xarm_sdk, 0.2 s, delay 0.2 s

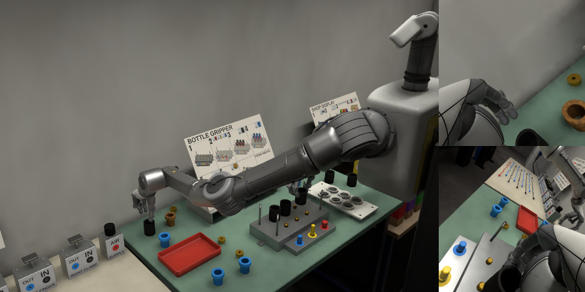R 424 -26 168, 0 0 -100, 20 98 0, 36, tips 14 23 134, 26 75 135, 7 75 136, -11 46 61. L 786 445 93, 0 -2 -100, -99 10 0, 56, tips 13 -15 134, 26 -87 136, 7 -87 136, -11 -44 71. Base. Camera -430 1126 1016, 69 -59 -42, -66 -75 -1
right.set_servo_cartesian([424.0, -26.3, 168.4, 180.0, -0.2, 168.5])
right.set_gripper_position(293)
right.move_thumb(14.1, 23.3, 134.1)
right.move_index(26.0, 75.4, 135.4)
right.move_middle(6.8, 75.0, 135.6)
right.move_ring(-10.8, 46.1, 60.6)
left.set_servo_cartesian([786.4, 444.6, 93.4, 179.8, -1.1, -95.9])
left.set_gripper_position(455)
left.move_thumb(12.7, -15.1, 134.2)
left.move_index(26.1, -86.5, 135.6)
left.move_middle(6.8, -87.1, 135.6)
left.move_ring(-11.1, -43.7, 71.1)
base.move(0.0, 0.0, 0.0)

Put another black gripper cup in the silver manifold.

right.set_servo_cartesian([415.3, 0.9, 163.1, 179.6, 0.1, 169.0])
right.set_gripper_position(171)
right.move_thumb(15.2, 43.9, 129.8)
right.move_index(24.7, 65.5, 133.3)
right.move_middle(6.7, 64.0, 132.3)
right.move_ring(-10.7, 45.6, 60.5)
left.set_servo_cartesian([788.8, 446.5, 90.0, 179.9, -0.2, -95.4])
left.set_gripper_position(453)
left.move_thumb(12.6, -15.3, 134.2)
left.move_index(26.0, -86.7, 135.6)
left.move_middle(6.8, -86.9, 135.6)
left.move_ring(-11.2, -44.1, 70.6)
